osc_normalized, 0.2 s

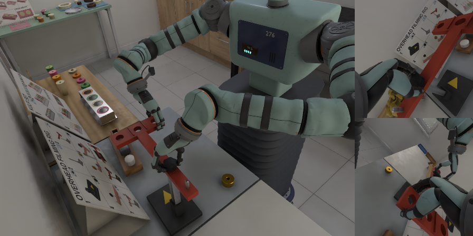R 485 -101 230, 0 0 -100, 13 99 0, 51, tips 13 7 105, 20 70 105, 5 70 105. L 573 89 251, -1 0 -100, -92 38 1, 28, tips 12 -18 104, 20 -60 106, 5 -59 105. Base. Camera 796 450 761, -45 -62 -64, -76 65 -9

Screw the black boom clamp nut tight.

[0.000, 0.002, 0.000, 0.000, 0.000, 0.000, 0.12, 0.000, 0.000, 0.000, 0.000, 0.000, 0.000, 0.000, 0.000, 0.000, -0.009, 0.008, -0.002, 0.005, 0.003, -0.559, 0.66, 0.000, 0.000, 0.000, 0.000, 0.000, 0.000, 0.000, 0.000, 0.000, 0.000, 0.000, 0.000]
